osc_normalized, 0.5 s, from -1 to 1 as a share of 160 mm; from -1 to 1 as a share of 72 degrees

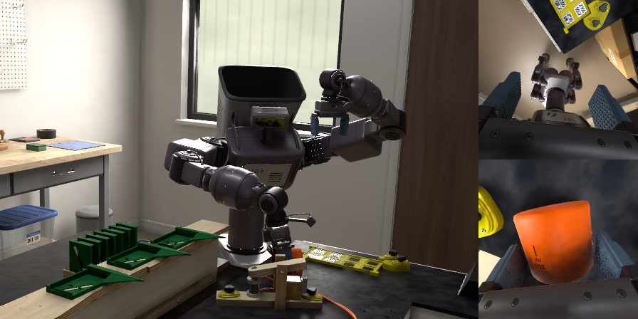R 851 -142 68, 2 22 -98, 99 -15 -1, 94. L 633 86 413, 0 0 -100, 0 -100 0, 94. Camera 2370 -745 654, -94 28 -18, 28 96 4

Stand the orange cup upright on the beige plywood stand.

[0.000, 0.000, -0.123, 0.000, 0.000, 0.000, -1.00, 0.000, 0.000, 0.000, 0.000, 0.000, 0.000, -1.00]
